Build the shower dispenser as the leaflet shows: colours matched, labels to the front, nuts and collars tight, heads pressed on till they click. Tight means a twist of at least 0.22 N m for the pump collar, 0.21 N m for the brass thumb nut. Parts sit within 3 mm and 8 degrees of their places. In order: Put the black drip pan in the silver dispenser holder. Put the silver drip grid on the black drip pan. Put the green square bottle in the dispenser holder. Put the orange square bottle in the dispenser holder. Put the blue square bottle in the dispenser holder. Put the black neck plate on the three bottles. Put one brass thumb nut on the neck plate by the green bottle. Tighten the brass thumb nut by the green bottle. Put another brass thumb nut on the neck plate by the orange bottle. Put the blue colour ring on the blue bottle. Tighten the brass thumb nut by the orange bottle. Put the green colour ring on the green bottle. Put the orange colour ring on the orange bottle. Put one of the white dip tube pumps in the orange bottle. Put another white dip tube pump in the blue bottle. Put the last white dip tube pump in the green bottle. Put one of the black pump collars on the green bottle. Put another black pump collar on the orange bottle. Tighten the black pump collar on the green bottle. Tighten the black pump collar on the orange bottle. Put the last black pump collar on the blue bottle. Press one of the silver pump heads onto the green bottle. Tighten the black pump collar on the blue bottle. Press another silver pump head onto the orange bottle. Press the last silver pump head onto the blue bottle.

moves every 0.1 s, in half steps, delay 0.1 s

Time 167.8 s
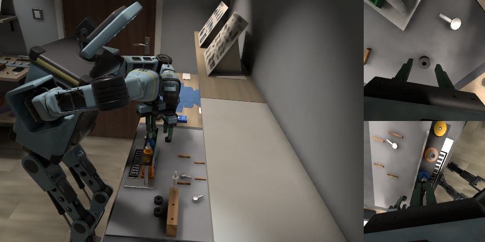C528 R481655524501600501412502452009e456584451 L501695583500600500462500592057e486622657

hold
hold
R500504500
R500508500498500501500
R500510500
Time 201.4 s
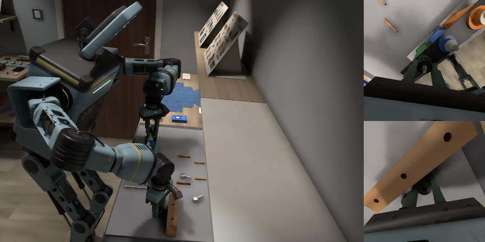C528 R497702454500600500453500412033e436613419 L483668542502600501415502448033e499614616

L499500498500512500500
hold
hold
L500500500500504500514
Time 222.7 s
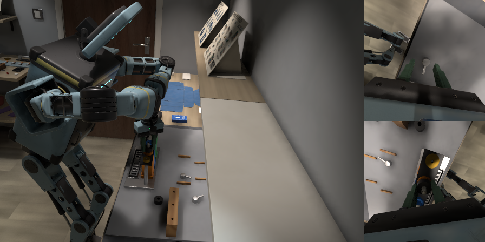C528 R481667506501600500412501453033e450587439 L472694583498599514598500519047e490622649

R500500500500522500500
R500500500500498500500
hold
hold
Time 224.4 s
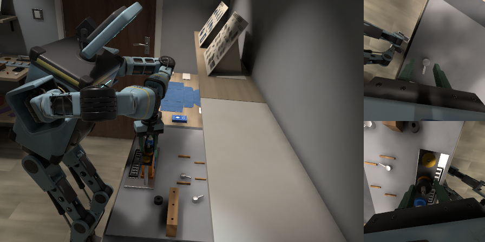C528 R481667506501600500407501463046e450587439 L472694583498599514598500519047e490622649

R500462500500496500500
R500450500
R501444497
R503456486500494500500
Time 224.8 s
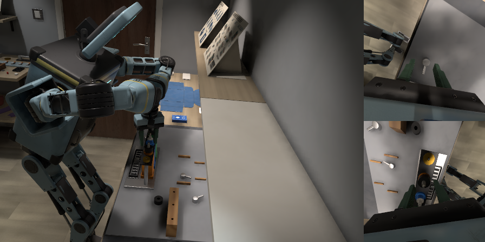C528 R481657506501600500408501461046e447583438 L472694583498599514598500519047e490622649

R506474475500488500503
R510498463500482500500
R514516454500478500504e483516473
R516536443498472501500e483524468
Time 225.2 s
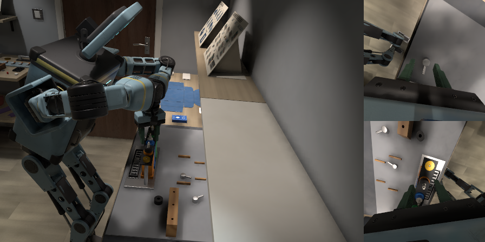C528 R483655498501600501414501449053e443584433 L472694583498599514598500519047e490622649

R518550437498466501503
R519560439500464500500
R522566441500462500500
R523572446500462500500
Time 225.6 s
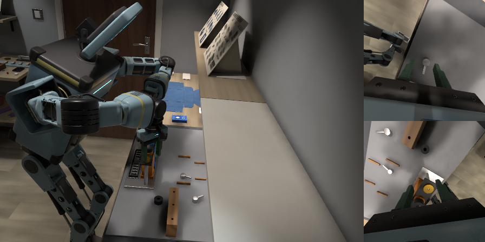C528 R487668485500600500431500428056e440594426 L472694583498599514598500519047e490622649

R523574453500462500500
R522576456499464498500e502536492
R523574457499464498500
R521566461500468500500
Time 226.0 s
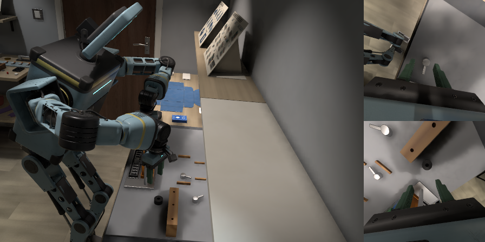C528 R492684475500600500454500411056e440603424 L472694583498599514598500519047e490622649

R517556466500474500500
R511542476499480498500
R508528486501486497500
R505514492500492500500
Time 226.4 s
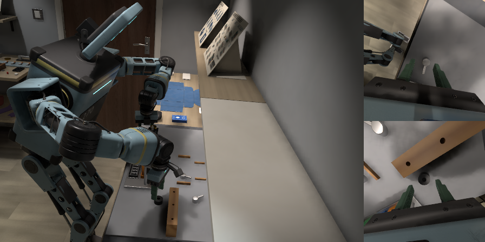C528 R495694469500600500469500405056e440608423 L472694583498599514598500519047e490622649

hold
R500500500
hold
R500502500
R503510501500498500500
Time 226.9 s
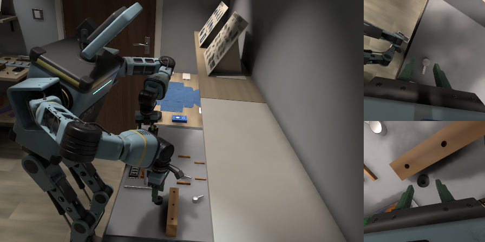C528 R495695469500600500470500405056e440609423 L472694583498599514598500519047e490622649

R504522502
R502528503500498500500
R501528502
R500522500
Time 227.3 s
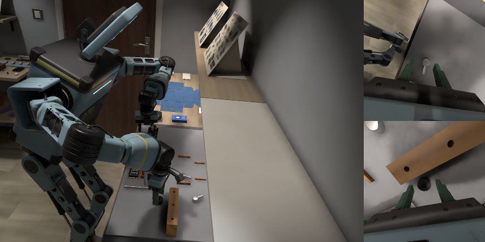C528 R495700469499600500471500404056e442612424 L472694583498599514598500519047e490622649

R500514500
R500506500
R500502500
R500500500500500500460
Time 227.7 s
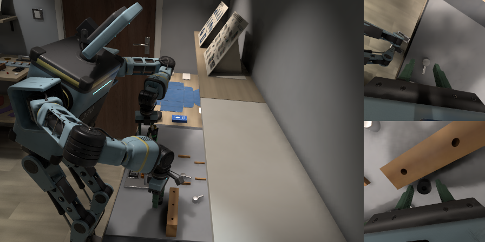C528 R496702469499600500471500404056e442613424 L472694583498599514598500519047e490622649

R500500500500500500460
R500500500500500500460
R500500500500500500465
hold
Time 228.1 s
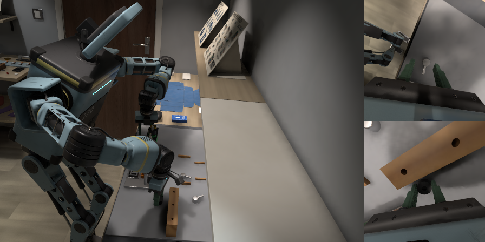C528 R496702469499600500471500404034e442613424 L472694583498599514598500519047e490622649

hold
R498480501
R498458504500496500500e493472497
R498440513500486500500
R499430522500474500500
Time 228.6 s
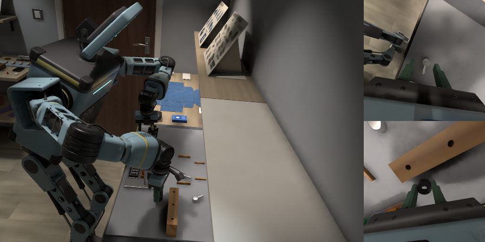C528 R495694470500600500476500403034e441608424 L472694583498599514598500519047e490622649

R498426532500462500500
R499426540500452500500
R501430547500448500500
R498434550500446500500e513464520
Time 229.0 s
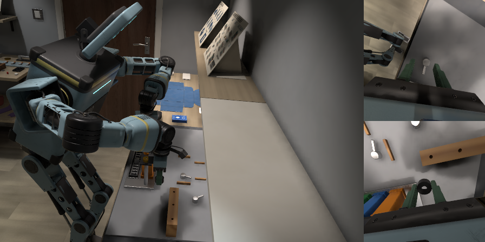C528 R495678479500600500510500401034e442601426 L472694583498599514598500519047e490622649

R497436549500444500500
R496438550500442500500
R489442551501442502500
R487442551500442500500
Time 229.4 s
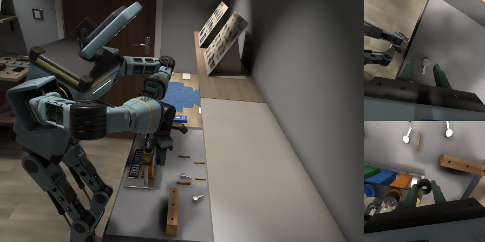C528 R494664490500600500552500414034e445594431 L472694583498599514598500519047e490622649

R483446553500442500500
R483452556500440500500e514476527
R479462560500440500500e518478533
R475474565500440500500e522486536
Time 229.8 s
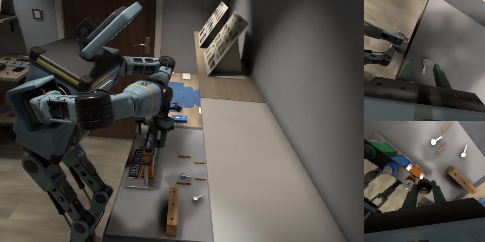C528 R490654502501600499584499446034e449589437 L472694583498599514598500519047e490622649

R471484567500440500500e523488537
R470494568502442499500
R474506564500450500500
R479512553500458500500
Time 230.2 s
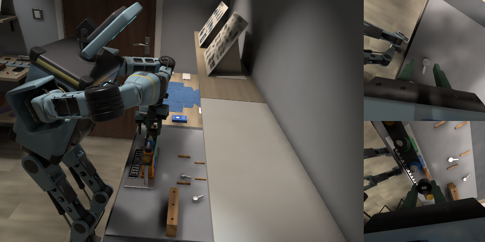C528 R484652517501600499599499487034e455588446 L472694583498599514598500519047e490622649

R485512540500468500500
R488510526501478502500
R492506514
R498500504502498499500
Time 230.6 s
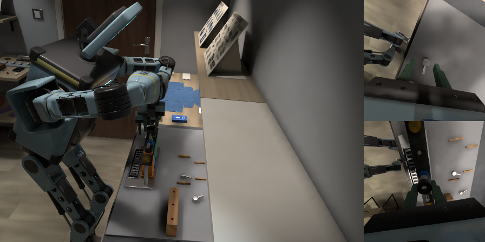C528 R481654524500600500600500505034e458590450 L472694583498599514598500519047e490622649

hold
R499500498500500500500
hold
R503504501498500501500 L503504501
R503508501498502501500 L504508502
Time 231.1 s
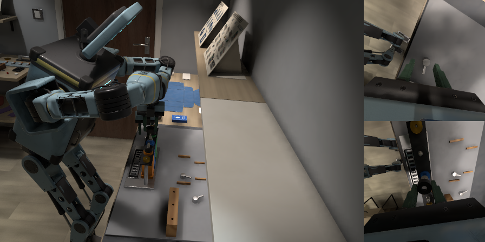C528 R481654524501600500600499505034e458590450 L472694583498599514598500519047e490622649

R501512502498502501500 L504510502
R500512500 L503512501
R500510500 L503512501
R500510500 L504510502
